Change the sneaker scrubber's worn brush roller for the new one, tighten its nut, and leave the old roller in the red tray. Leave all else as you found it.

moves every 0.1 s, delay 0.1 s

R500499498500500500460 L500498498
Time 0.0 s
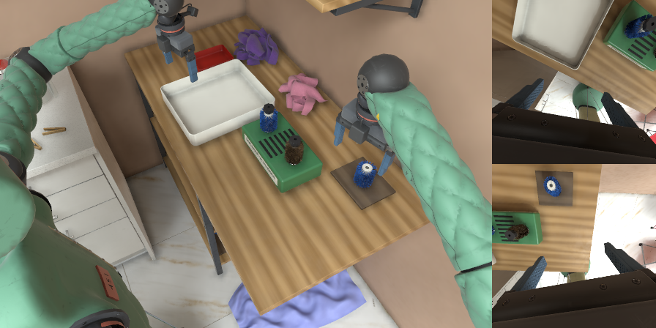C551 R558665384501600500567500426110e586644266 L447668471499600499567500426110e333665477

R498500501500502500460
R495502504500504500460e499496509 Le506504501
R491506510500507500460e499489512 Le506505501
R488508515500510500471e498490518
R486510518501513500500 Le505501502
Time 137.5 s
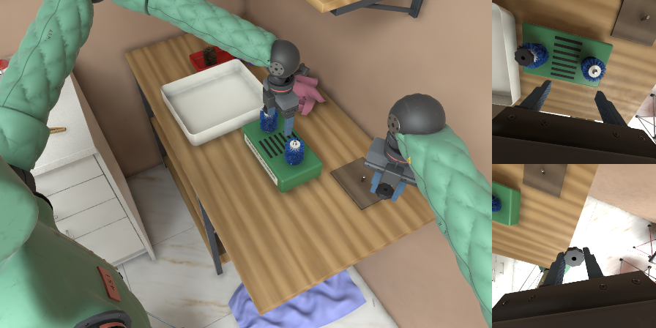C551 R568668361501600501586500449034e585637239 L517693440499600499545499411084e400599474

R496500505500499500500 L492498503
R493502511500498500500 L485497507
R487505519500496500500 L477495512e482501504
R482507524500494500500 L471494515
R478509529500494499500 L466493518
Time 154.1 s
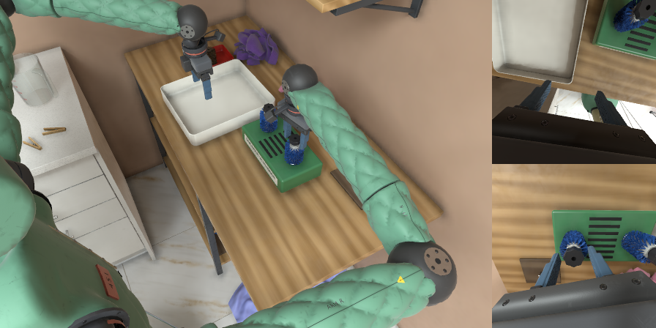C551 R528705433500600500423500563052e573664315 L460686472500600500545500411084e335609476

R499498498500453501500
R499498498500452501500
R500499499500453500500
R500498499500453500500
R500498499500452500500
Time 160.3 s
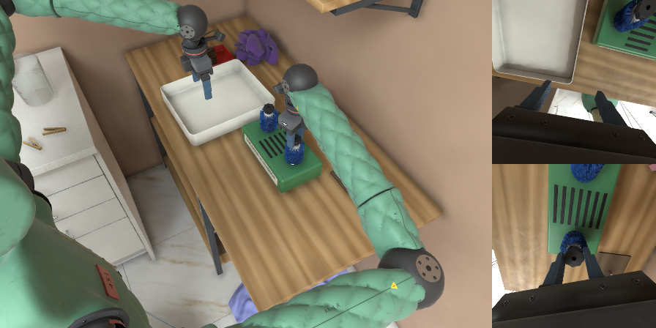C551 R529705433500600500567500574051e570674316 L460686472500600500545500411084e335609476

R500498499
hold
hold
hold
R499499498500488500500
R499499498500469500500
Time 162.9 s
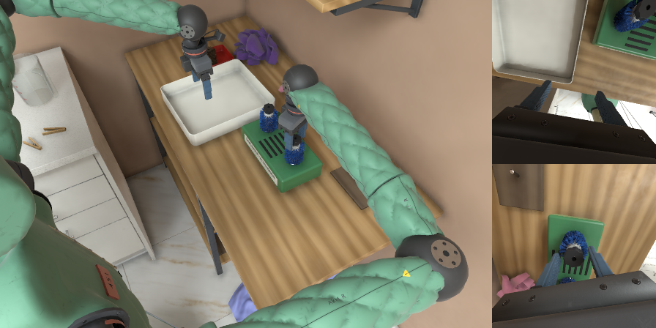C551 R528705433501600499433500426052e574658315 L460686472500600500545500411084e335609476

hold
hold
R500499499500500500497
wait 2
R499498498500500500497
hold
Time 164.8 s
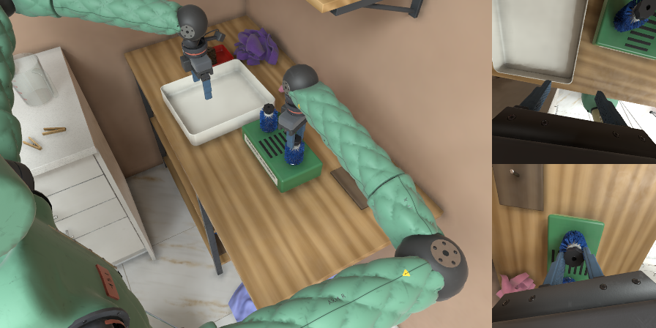C551 R528705433501600499433500426035e574658315 L460686472500600500545500411084e335609476

hold
R500498499500500500497
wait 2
R500498499500508500500
R500498498500523500500
R499498498501536500500
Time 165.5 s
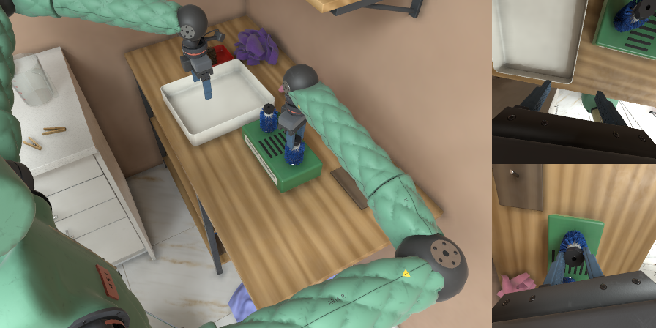C551 R528705433500600499428500431034e574659315 L460686472500600500545500411084e335609476

R499498498501541500500
R499498498500541500500
R500498499500541500500
R500498499500541500500
R500498499500541500500
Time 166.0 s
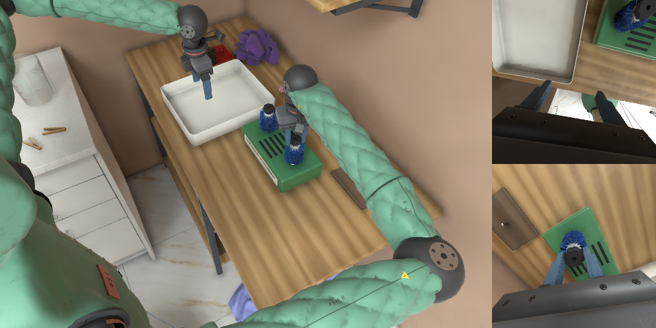C551 R528705433500600499400500490034e573661315 L460686472500600500545500411084e335609476

R500498499501542500500
R500498499501541500500
R500498498500540500500
R500498498500540500500
R500498499500541500500
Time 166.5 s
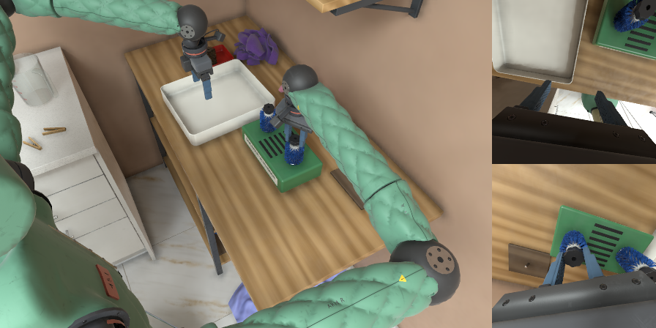C551 R528705433500600500420500560034e573664315 L460686472500600500545500411084e335609476

R500498499500541500500
R500498499500541500500
R500498498500541500500
R500498498501541500497
R500498498500540500500
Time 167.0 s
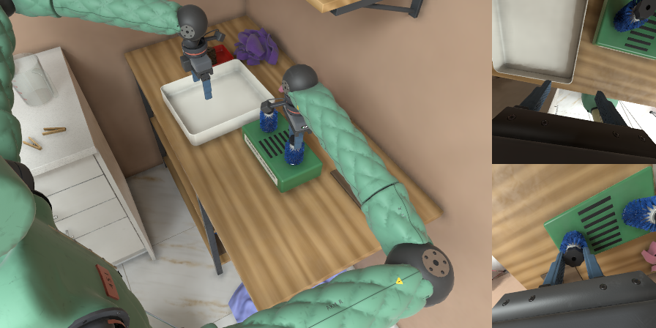C551 R529705433500600500483500599034e572668315 L460686472500600500545500411084e335609476

R500498498500541500500
R500498498500541500500
R500498498500541500500
R500498498500534500500
R500498498500518500500
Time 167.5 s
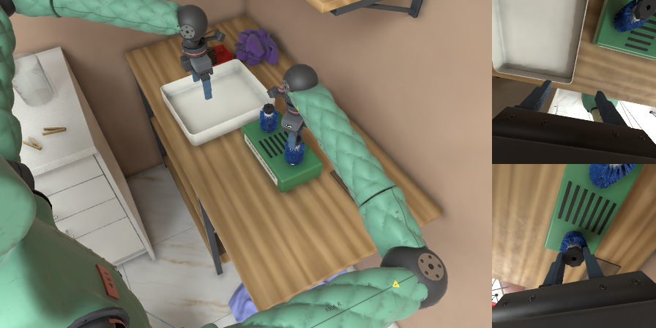C551 R529705433500600500559500580034e570673316 L460686472500600500545500411084e335609476

R500498498500506500500
hold
hold
R500498498500500500518
hold
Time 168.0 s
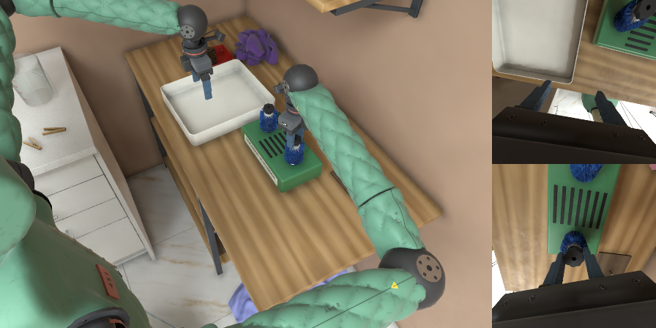C551 R529705433500600500568500574034e570673316 L460686472500600500545500411084e335609476

hold
hold
R500499499
hold
hold
hold
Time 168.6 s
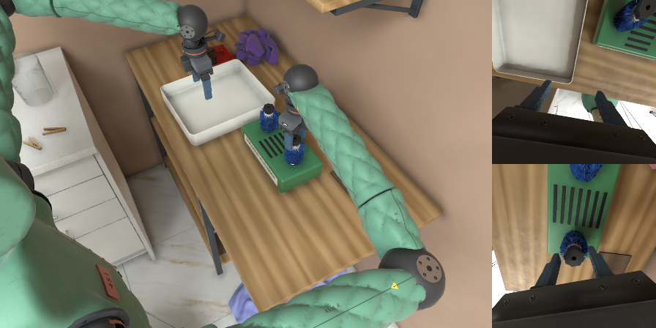C551 R529705433500600500567500574052e570673316 L460686472500600500545500411084e335609476

R499498498500491500500
R500498498500473500500
R500498499500458500500
R500498499500453500500
R499499499500453500500
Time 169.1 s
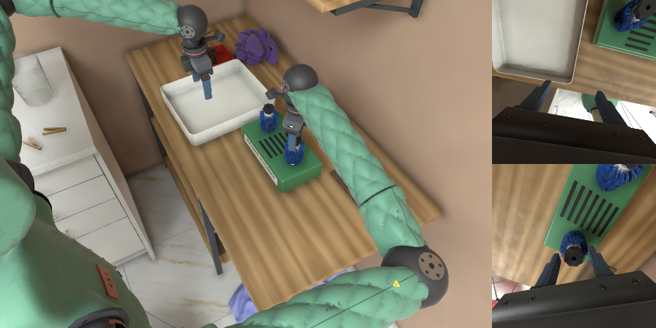C551 R529705433500600500531500595052e571671316 L460686472500600500545500411084e335609476

R500498499500452500500
R500498498500452500500
R501498498500452500500
R500499498500453501500
R500499499500452501500
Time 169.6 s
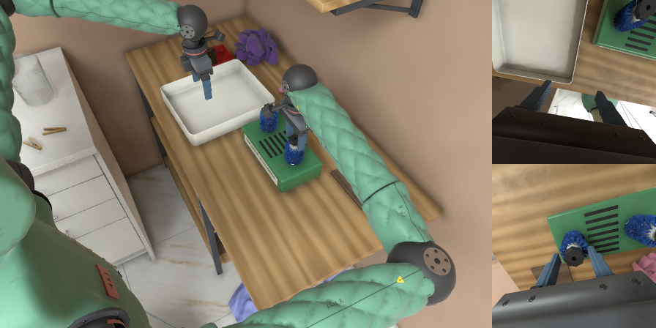C551 R528705433500600499441500581052e572665315 L460686472500600500545500411084e335609476

R500498499501453500500
R500498499501452500500
R499499498500453500500
R499499498500453500500
R500498499500453500500
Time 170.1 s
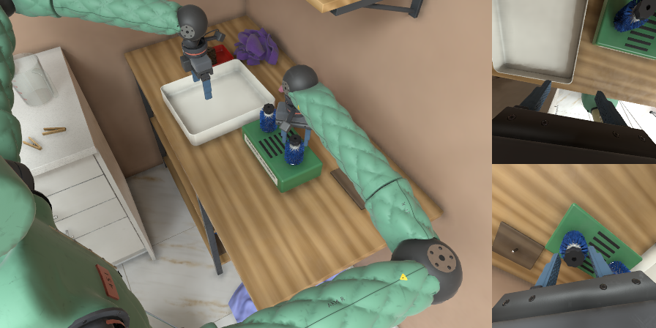C551 R528705433500600500400500508052e573662315 L460686472500600500545500411084e335609476

R500498499500452500500
R500498499500452500500
R499498498500453500500
R500498498500458500500
R500498499500475500500
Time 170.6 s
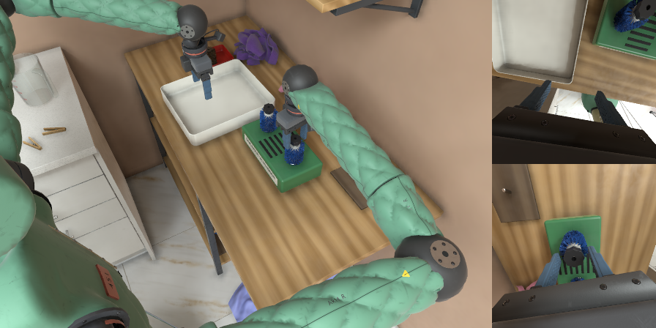C551 R528705433501600500428500431052e574658315 L460686472500600500545500411084e335609476

R500498499500492500500
hold
hold
hold
R500499498500500500497
hold
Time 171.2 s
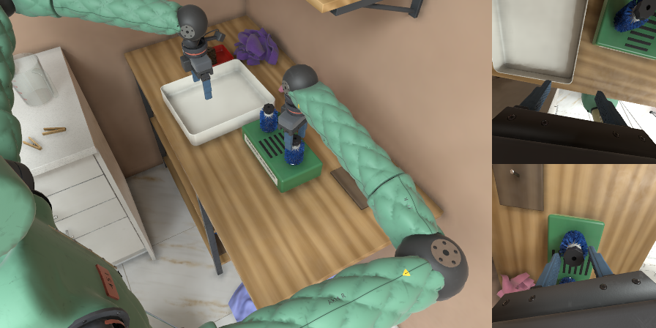C551 R528705433501600499433500426050e574658315 L460686472500600500545500411084e335609476

R500499499500500500497
R500498499
R500498499500500500497
hold
R500499498501500500497
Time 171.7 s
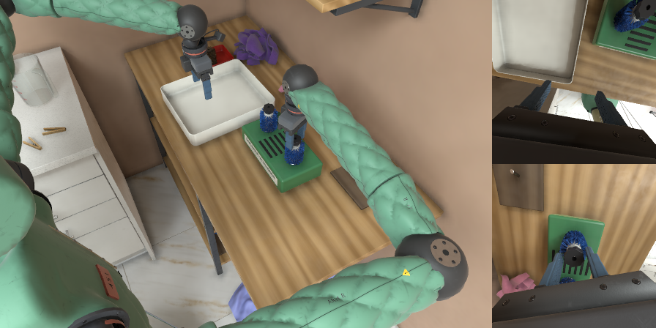C551 R528705433501600499433500426044e574658315 L460686472500600500545500411084e335609476

hold
R500498498500500500497
hold
R499498499500500500497
hold
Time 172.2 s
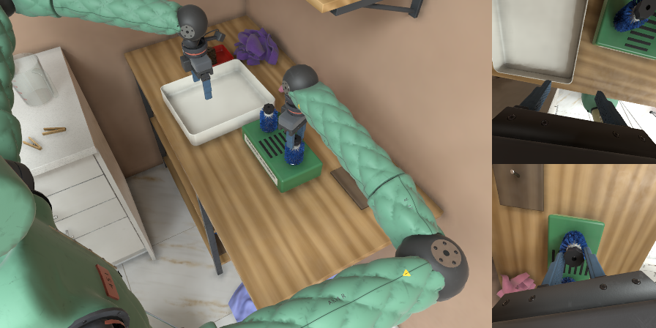C551 R528705433501600499433500426035e574658315 L460686472500600500545500411084e335609476

R500499499500500500497
hold
R500499499500500500497
R500499499500500500497
R500499498500500500497
hold
R500499498500500500497
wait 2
R500499499500505500500
R500499499500520500500
R500499499501534500500
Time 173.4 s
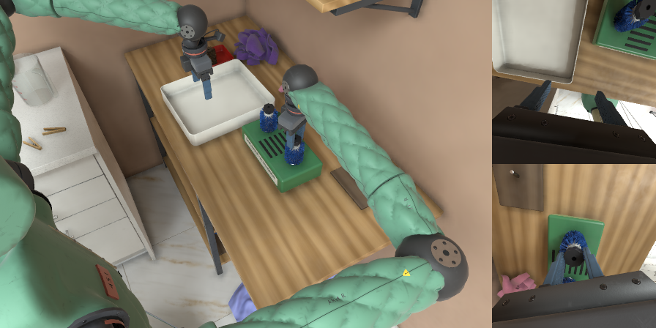C551 R528705433501600499429500430034e574658315 L460686472500600500545500411084e335609476

R500498498501541500500
R500498498500542500500
R500498498500541500500
R500498499501541500500
R500498499501542500500
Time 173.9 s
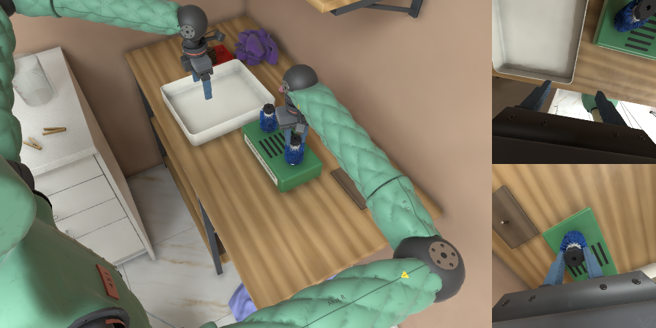C551 R528705433500600499401500487034e573661315 L460686472500600500545500411084e335609476

R500498499500541500500
R500498499500541500500
R500498499500541500500
R500498498501541500500
R500498498501541500500
